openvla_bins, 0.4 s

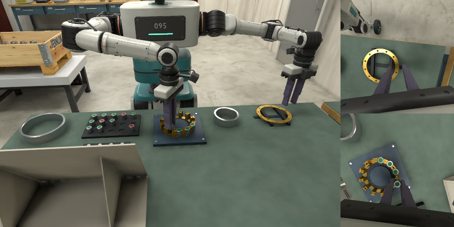R 0 37 806, 2 84 54, -45 49 -74, 21. L 514 -52 936, 1 84 55, 95 -18 25, 34. Base. Camera 1405, -2 -84 -55

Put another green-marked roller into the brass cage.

128 130 131 128 128 128 0 128 128 128 128 128 128 68 128 128 128
